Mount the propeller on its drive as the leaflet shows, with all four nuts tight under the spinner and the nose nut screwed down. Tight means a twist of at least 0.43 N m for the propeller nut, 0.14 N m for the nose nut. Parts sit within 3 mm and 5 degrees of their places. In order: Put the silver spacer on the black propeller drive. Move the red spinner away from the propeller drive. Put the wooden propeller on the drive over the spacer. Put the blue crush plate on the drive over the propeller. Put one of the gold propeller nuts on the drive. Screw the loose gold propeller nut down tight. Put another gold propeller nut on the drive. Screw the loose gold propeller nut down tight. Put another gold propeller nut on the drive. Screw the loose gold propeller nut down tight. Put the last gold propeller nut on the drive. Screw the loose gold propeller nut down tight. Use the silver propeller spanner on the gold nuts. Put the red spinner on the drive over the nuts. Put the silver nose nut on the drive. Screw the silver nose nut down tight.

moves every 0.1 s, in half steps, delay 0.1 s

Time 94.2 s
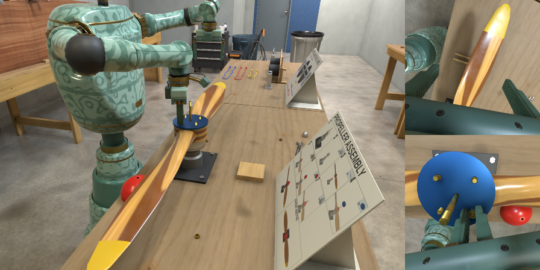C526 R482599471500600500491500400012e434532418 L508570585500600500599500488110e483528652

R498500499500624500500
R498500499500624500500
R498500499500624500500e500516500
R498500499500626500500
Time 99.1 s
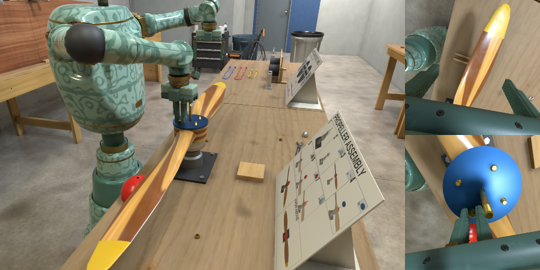C526 R482598471500600500586500449012e434527419 L508570585500600500599500488110e484528652

R497500501500624500500
R497500501500624500500
R497500501500626500500
R498500499500626500500
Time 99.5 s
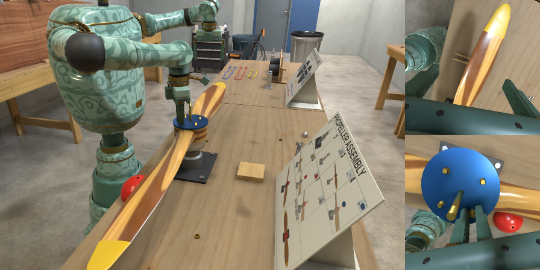C526 R482598471500600500514500401012e434531418 L508570585500600500599500488110e484528652

R498500499500626500500
R498502499500624500500e500516500
R498502499500624500500
R498502499500624500500
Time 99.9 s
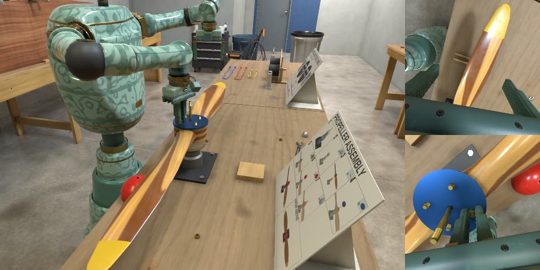C526 R482598471500600500431500427012e433535418 L508570585500600500599500488110e484528652

R498502499500624500500
R498502499500626500500
R498502499500624500500
R498502499500608500514
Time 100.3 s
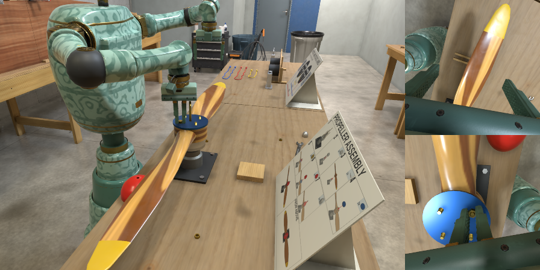C526 R482598471501600500400501508012e433540417 L508570585500600500599500488110e484528652

R498500499500526500509
R500498500500434500500
R500498500500386500500
R499498502500376500500e503472502
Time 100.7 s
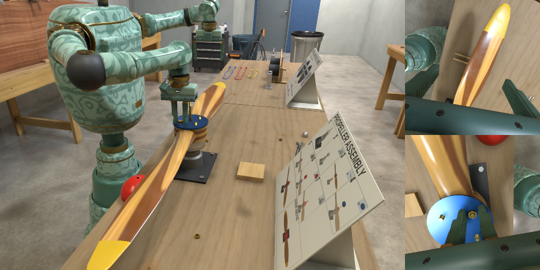C526 R482599471500600500400500508021e433542417 L508570585500600500599500488110e484528652

R499498502500376500500
R500498500500376500500
R498498499500374500500
R498498499500374500500
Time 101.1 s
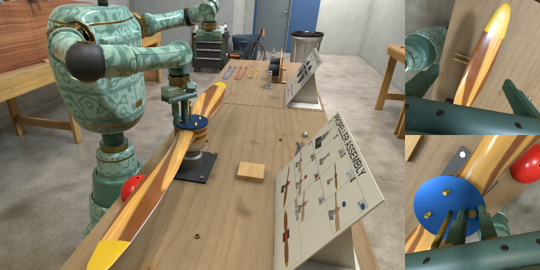C526 R482599471500600500431500428021e433536418 L508570585500600500599500488110e484528652

R499498502500374500500
R499498502500376500500
R500498500500378500500
R498500499500376500500e502476504
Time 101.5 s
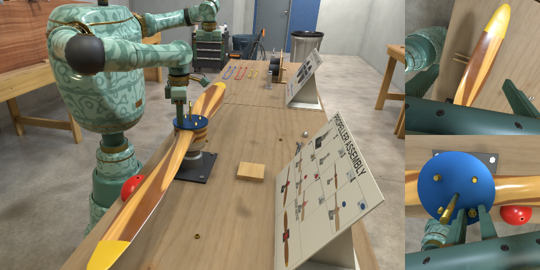C526 R482598471500600500513500401021e434532418 L508570585500600500599500488110e484528652

R498500499500374500500
R498498499500376500500
R500498500500376500500
R500500500500374500500
